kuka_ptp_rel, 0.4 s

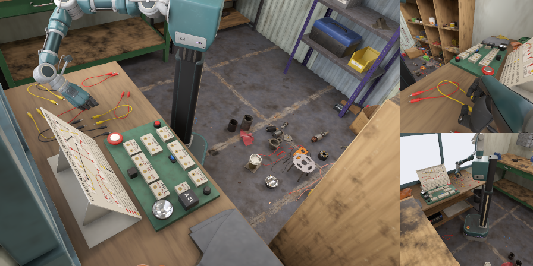R joints 36 81 -64 88 134 -74 -66, 334 -342 861, -49 25 -84, 45 89 0, 10, tips 17 29 106, 18 65 107, 6 43 75, -10 40 66, -21 39 60. Torso joints 722. Base. Camera 1211 182 1791, -67 -3 -74, -19 97 14

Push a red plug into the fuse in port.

PTP_REL {A1 -1.98, A2 -4.68, A3 -2.12, A4 -13.99, A5 1.81, A6 -7.66, A7 -7.46}
GRIP(10.3)
